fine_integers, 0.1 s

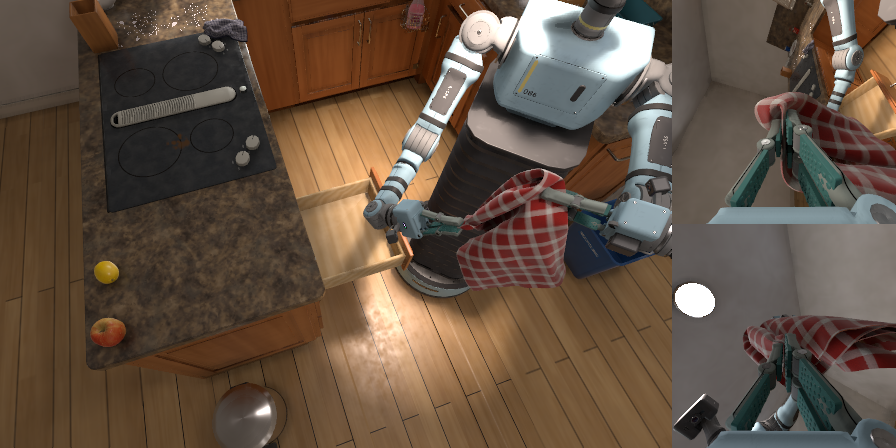R 500 -87 1265, 10 76 64, 27 60 -76, 2. L 472 28 1426, -14 -96 -24, -31 27 -91, 3. Camera 923 -159 1970, -39 -20 -90, -45 89 0
50005,-8709,126519,-8805,-224,-3006,177,47195,2824,142589,2314,-22532,17144,335

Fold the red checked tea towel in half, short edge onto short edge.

50016,-8723,126520,-8785,-212,-2993,1,47199,2845,142602,2300,-22541,17150,0
